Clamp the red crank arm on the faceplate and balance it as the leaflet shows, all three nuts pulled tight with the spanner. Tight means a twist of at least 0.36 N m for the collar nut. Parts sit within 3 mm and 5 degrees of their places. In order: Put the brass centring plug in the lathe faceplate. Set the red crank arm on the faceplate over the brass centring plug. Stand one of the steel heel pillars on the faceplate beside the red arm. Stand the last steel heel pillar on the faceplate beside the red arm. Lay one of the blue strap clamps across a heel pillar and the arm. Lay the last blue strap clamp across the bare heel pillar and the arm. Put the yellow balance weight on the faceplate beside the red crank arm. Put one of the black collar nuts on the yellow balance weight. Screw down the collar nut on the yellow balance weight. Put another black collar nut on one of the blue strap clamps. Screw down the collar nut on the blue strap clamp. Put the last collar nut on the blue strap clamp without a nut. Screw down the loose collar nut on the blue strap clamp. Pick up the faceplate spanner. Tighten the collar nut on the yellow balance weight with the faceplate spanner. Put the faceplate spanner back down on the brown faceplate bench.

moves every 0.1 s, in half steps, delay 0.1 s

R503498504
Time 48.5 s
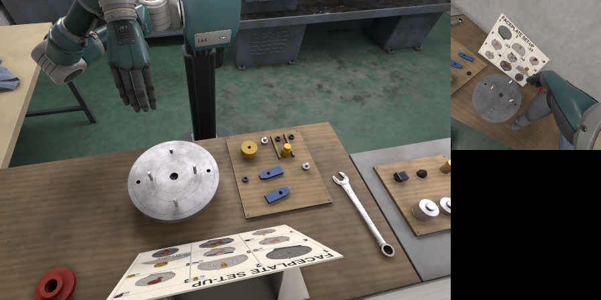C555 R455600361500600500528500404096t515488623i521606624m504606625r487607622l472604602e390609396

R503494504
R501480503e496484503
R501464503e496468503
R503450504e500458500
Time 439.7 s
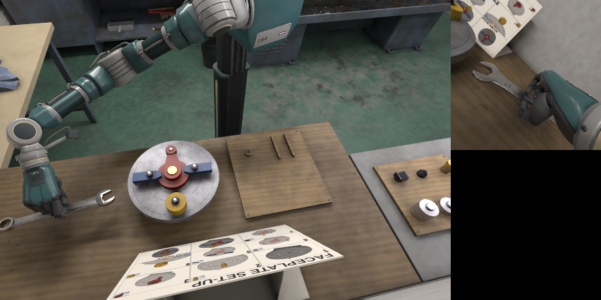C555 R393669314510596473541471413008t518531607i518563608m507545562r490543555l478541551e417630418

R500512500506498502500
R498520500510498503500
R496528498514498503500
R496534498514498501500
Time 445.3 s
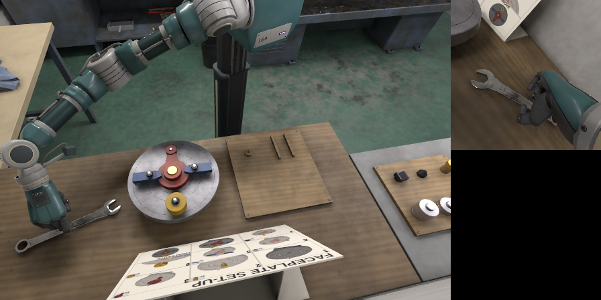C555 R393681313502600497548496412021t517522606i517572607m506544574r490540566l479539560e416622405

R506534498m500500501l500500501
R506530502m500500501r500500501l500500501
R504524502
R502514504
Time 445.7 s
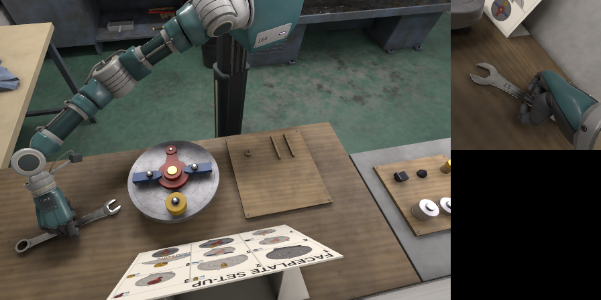C555 R393689311504600493549492413019t517523606i517571607m506543575r490540566l479539560e420627402

hold
R502504504500500498500t500499501
Rt500502501i500498500
Rt501504501i501495500
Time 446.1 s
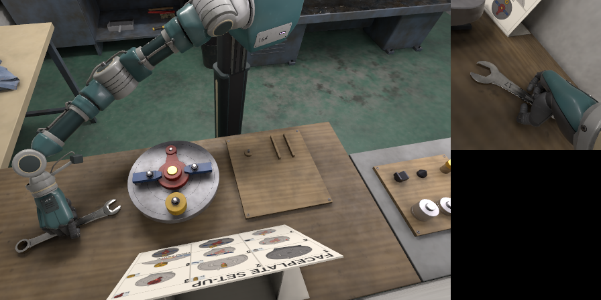C555 R393689311504600493549491413019t516523605i517571607m506543575r490540566l479539560e420627402

hold
Ri501495500
Ri500495501
Rt501502501i499500500
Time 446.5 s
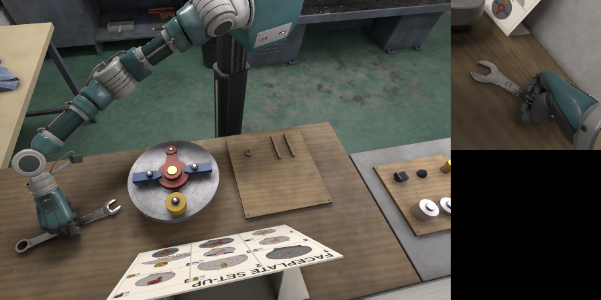C555 R393689312504600493549492413013t517526606i518566608m506543575r490540566l479539560e420627402

Rt501503501
Rt501503501
Rt501504501i500501500
Rt500504501
Rt500499500i500499499l500500499
Rt501502499i501495498m500500498r500500498l500500498
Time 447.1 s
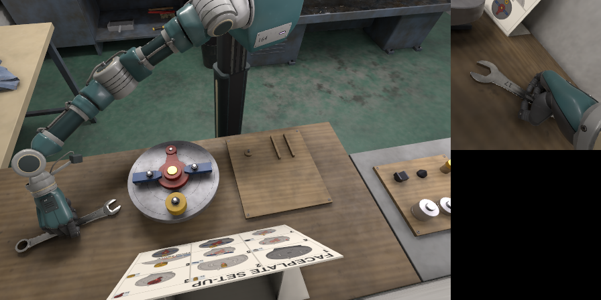C555 R393689312504600493549492413010t517530606i517567608m506543575r490540566l479539560e420627402

Rt501506498i501491497m500500497r500500497l501500497
R504502502t501510497i501490496m500500497r500500497
Rm500500497r500500497l501501497
Rt501510497i501491497m500500497r500500497
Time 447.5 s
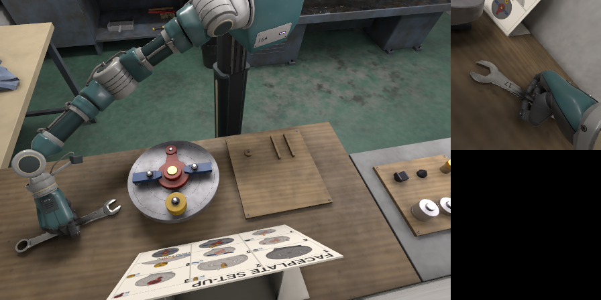C555 R393690311504600493549491413007t517531605i518564606m506544571r490540563l479539557e420628401

Rm500500497r500500497l500500498
Rm500500497r500500497l500500498
Ri502491496m500500497l500500498
Rm500500497r500501497l500501498
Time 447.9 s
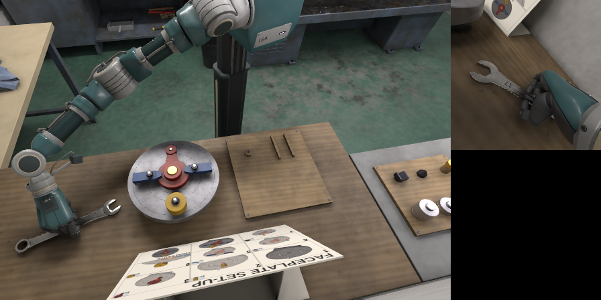C555 R393690311504600492549491413007t517531605i518564607m506544567r490540559l479540554e420628401

hold
Rm500501497l500501498
R504500502r500501499
R504496502
R504490504
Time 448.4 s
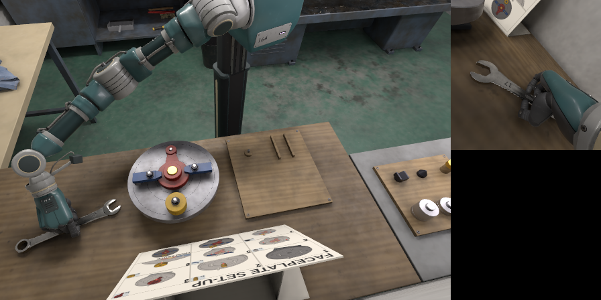C555 R393690311504600492549491413008t518531605i518564607m506544563r490541557l478541552e420628401

R504482504r499501499l500501500
R504476502t501511496i501489496
R504474502
R504474504
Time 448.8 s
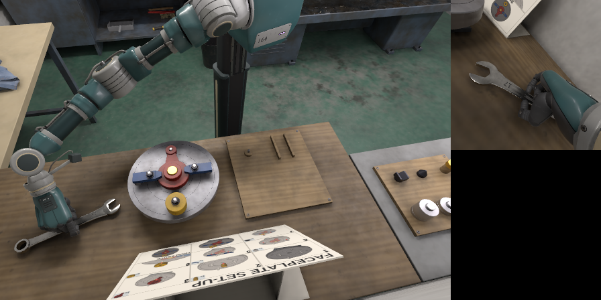C555 R393687311504600493549491413008t517531606i518564608m506545563r490542556l478542551e419626403

R504476502
R502474502
R502474502t501512494i502489494r500501499
R504478504
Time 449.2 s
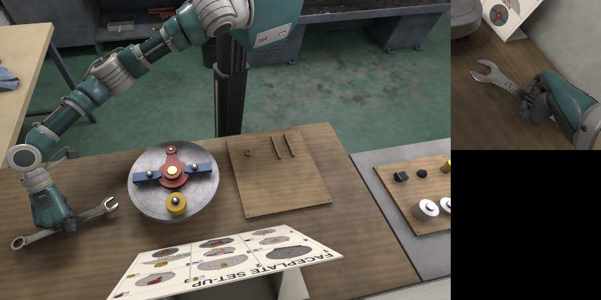C555 R393683311504600493549491413008t517531607i518564608m506545563r490542556l478542551e418625404

R504486504
hold
hold
R502480504
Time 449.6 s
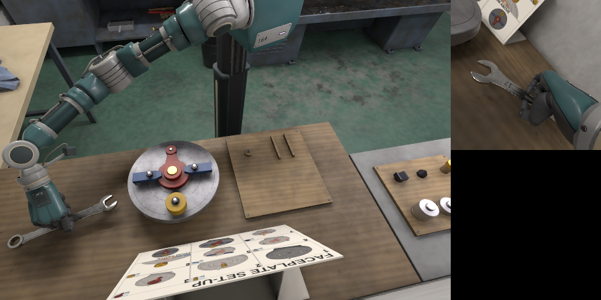C555 R393680311504600493549491413008t517531607i518564608m506545563r490543556l478542551e417624405

R502464504
R506446503
R511434507500500502500
R519424510
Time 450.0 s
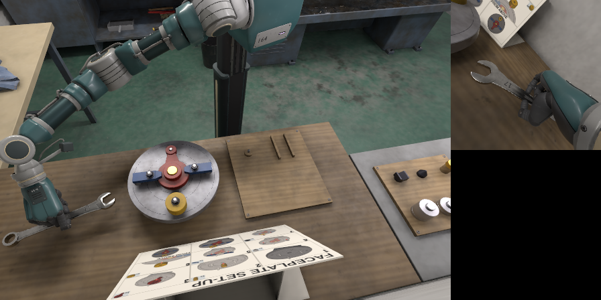C555 R393674312504600493549491413008t517531607i518564608m506545563r490543556l478542551e416622406

R529422516502502502500
R546432522504502504500
R562446527504502506500
R573466532504504506500
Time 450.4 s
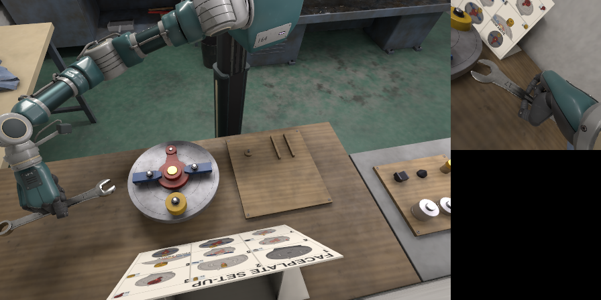C555 R399659315502600494548494412008t518531607i518564608m506545563r490543556l478542551e413619414

R573482532506504505500
R560496527506502505500
R548506520504502504500
R529516512
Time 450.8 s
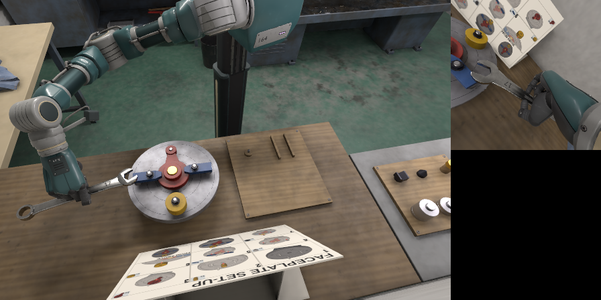C555 R413654321497600498546500411008t517531607i518564608m506545563r490543556l478542551e412618422

R514518505
R506512504
hold
hold
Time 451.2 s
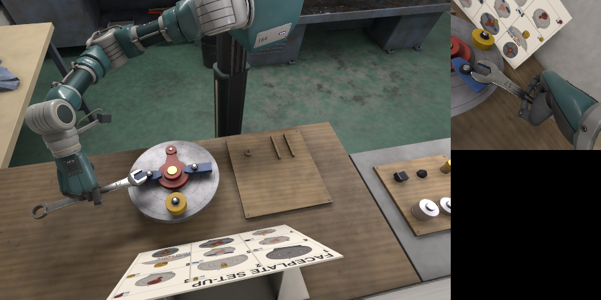C555 R417658323496600499545501411008t518531607i518564608m506545563r490543556l478542551e412618425

hold
hold
R500496500
R500498498
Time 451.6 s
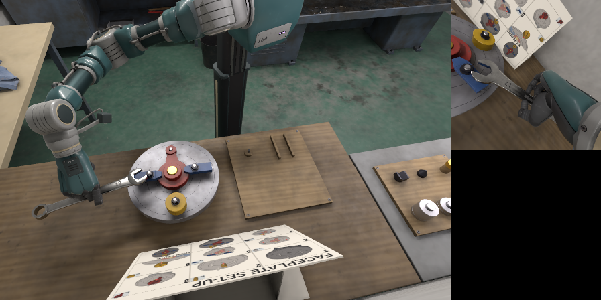C555 R417658323497600499545500411008t517531607i518564608m506545563r490543556l478542551e412618425

R502498498500500502500
Re502504494
R502496502
hold
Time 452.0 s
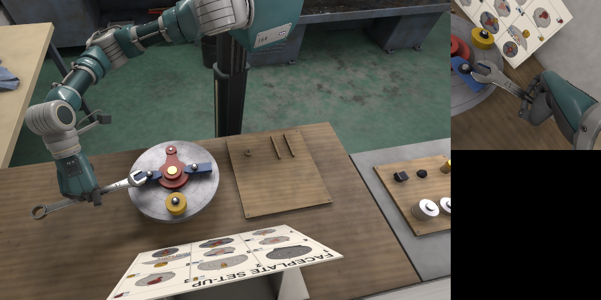C555 R417658322496600499545501411008t517531607i518564608m506545563r490543556l478542551e412619424

R502498504
R504502504
R504508506
R504510506
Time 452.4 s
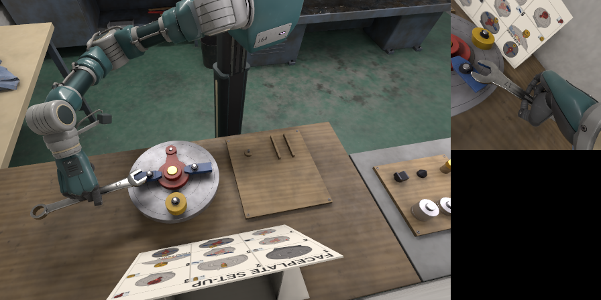C555 R417658322496600499545501411008t517531607i518564608m506545563r490543556l478542551e412619424

R504508506
hold
hold
hold
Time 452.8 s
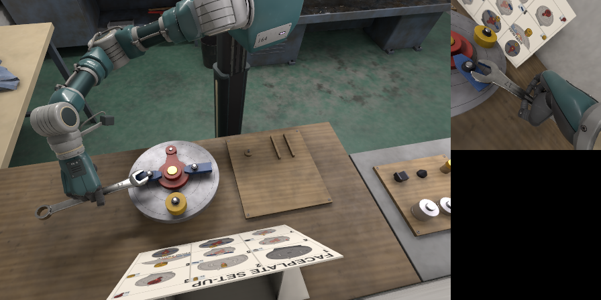C555 R417661323496600499545501411008t517531607i518564608m506545563r490543556l478542551e412620425

R502502500
R502508500
R502508502
R504502502
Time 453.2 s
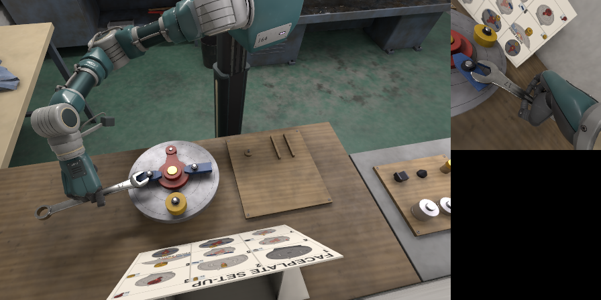C555 R417662323496600499545501411008t517531607i518564608m506545563r490543556l478542551e412620425

R504498502
hold
hold
R504496502
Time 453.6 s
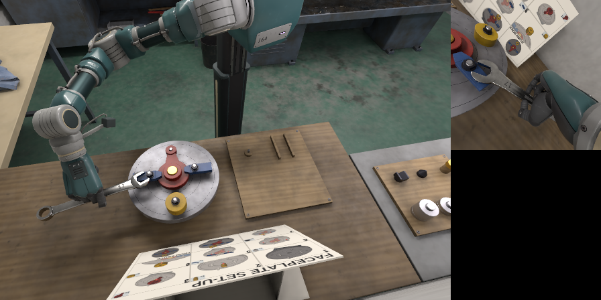C555 R418662323496600499545501411008t518531607i518563608m506545563r490543555l478542551e412620425

R506496504
R508496505
R509498507
R509498507
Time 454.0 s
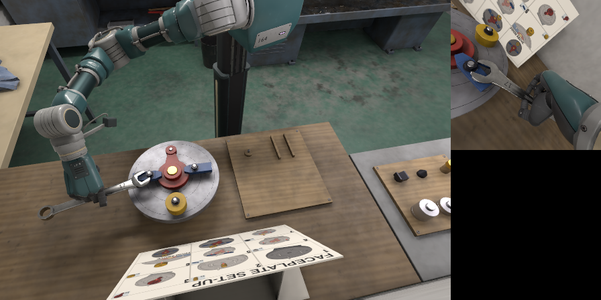C555 R418662324496600499545501411007t518531607i518563608m506545563r490543555l478542551e412620426

R509498507
R509496507
R509496507
R508496505
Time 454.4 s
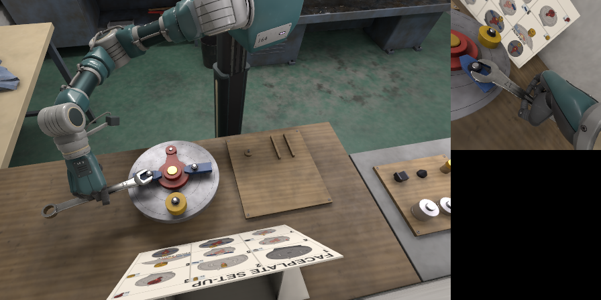C555 R420663325496600499545501411007t518531607i518563608m506545563r490543555l478542551e412620427

hold
hold
hold
R502496500500500506500
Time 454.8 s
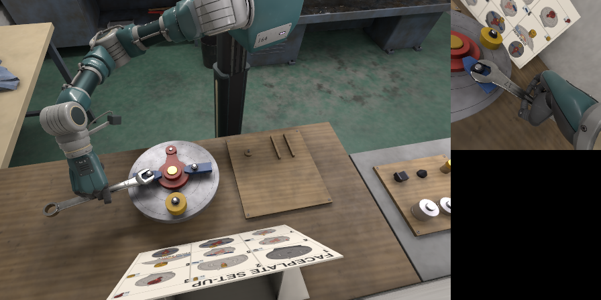C555 R420662325496600499545501411007t518531607i518563608m506545563r490543555l478542551e412620428

R502496502499500510500e502504498
R501498508499506508500
R497498514500514504500
R493498519500518500500
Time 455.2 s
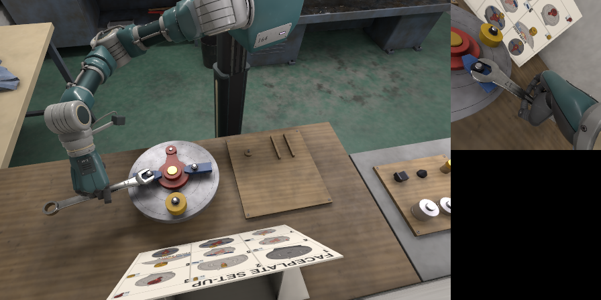C555 R420662326491600499542503409007t518531607i518563608m506545563r490543555l478542551e412621429

R494498521500520500500
R494498523500522500500t501511495
R494496523500522500500
R496498520500518500500
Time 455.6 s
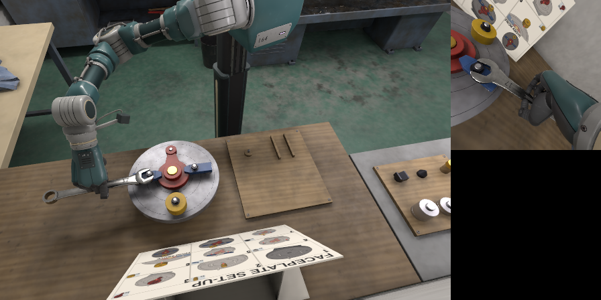C555 R418662330491600500528503404006t518532606i518563608m506545563r490543555l478542551e413621434

R495498518500514500500i502489495
R499498512500508500500
R501498508500504502500
hold
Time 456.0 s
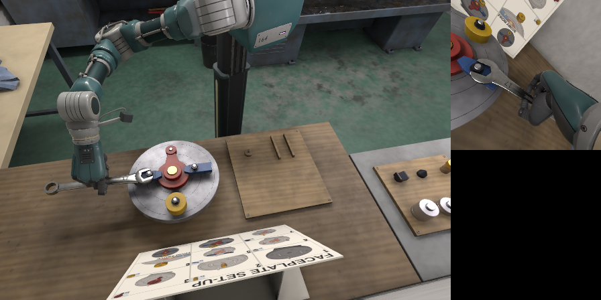C555 R418662333491600501519503402006t518532607i518564608m506545563r490543555l478542551e413621438

hold
R499500510504506500500
R499500518508514501500
R498498524506518502500e503504510
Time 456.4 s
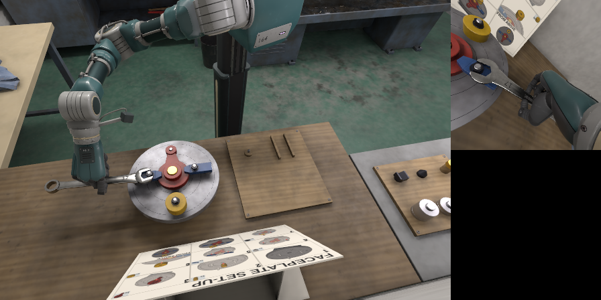C555 R417662334491600503516505401006t518532607i518564608m506545563r490543555l478542551e413621438

R498498526502520500500
R498498526500520500500
R500498522500518500500
R501500516
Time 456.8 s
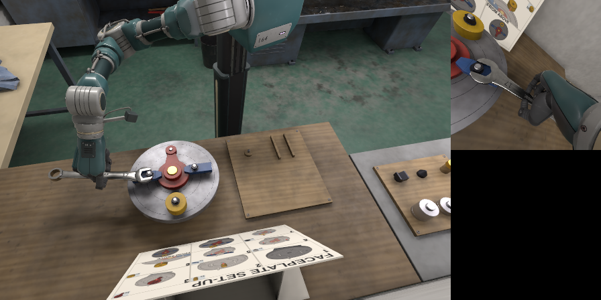C555 R417662338491599506501506400006t518532607i518564608m506545563r490543555l478542551e414621441

hold
hold
hold
R501498512504508502500
R502498520508516499500
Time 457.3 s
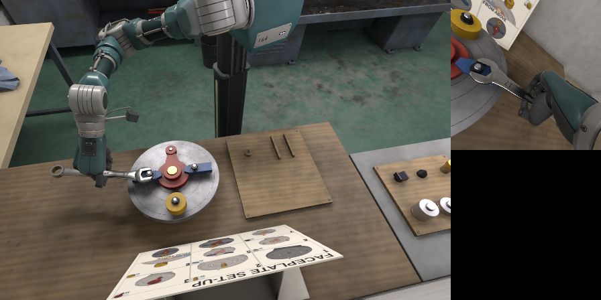C555 R417662339492599506498506400006t518532607i518564608m506545563r490543555l478542551e414622442

R502498526506518500500
R502498528504520500500e499492514
R504498526502520500500e497486514
R504498524500518500500e497484512
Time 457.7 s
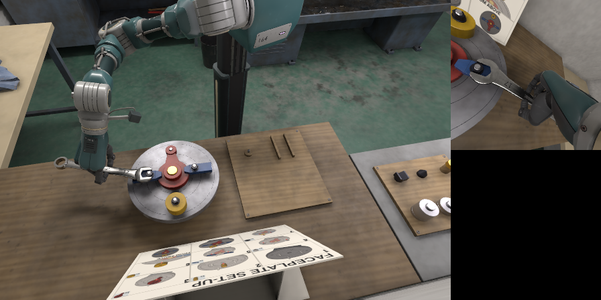C555 R417662343493599511485510402006t518532607i518564608m506545563r490543555l478542551e414620444

hold
R503500510
hold
hold
